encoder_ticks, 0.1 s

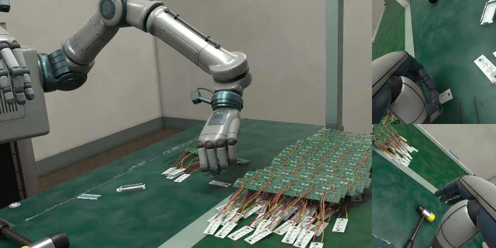R joints 142 27 62 94 93 68 -158, 551 -1 231, 0 0 -100, 93 36 0, 93, tips 15 -10 122, 21 103 119, 4 105 123, -13 105 119, -28 101 98. L joints 130 19 -15 70 62 -65 -90, 628 346 16, 8 5 -100, -55 83 0, 0, tips 17 -41 104, 19 -55 103, 7 -36 87, -8 -31 78, -18 -32 70. Torso joints 605. Camera 1302 -70 331, -86 45 -25, 48 87 -8
3663,2352,2749,3117,3105,2826,247,93,15,-10,122,21,103,119,4,105,123,-13,105,119,-28,101,98,3532,2266,1876,2843,2756,1308,1021,0,17,-41,104,19,-55,103,7,-36,87,-8,-31,78,-18,-32,70,605

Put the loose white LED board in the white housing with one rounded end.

3664,2353,2749,3118,3105,2826,247,93,15,-10,122,21,103,119,4,105,123,-13,105,119,-28,101,98,3474,2288,1899,2750,2750,1206,1092,6,17,-30,105,18,-66,105,7,-36,87,-8,-31,78,-18,-32,71,605
